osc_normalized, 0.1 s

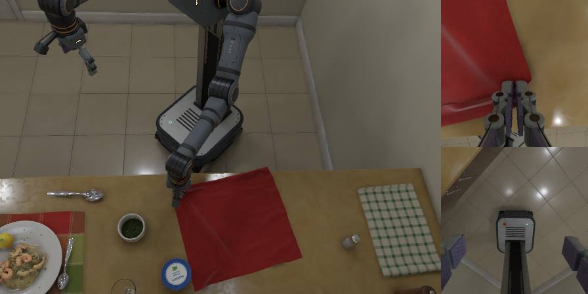R 607 27 406, 0 0 -100, 0 -100 0, 106. L 610 427 39, 4 2 -100, 64 -77 1, 2. Camera 918 759 1295, -39 -24 -89, -66 75 8

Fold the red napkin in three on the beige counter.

[0.000, 0.000, 0.000, 0.000, 0.000, 0.000, -1.00, 0.002, -0.010, -0.010, -0.007, 0.009, 0.000, 1.00]
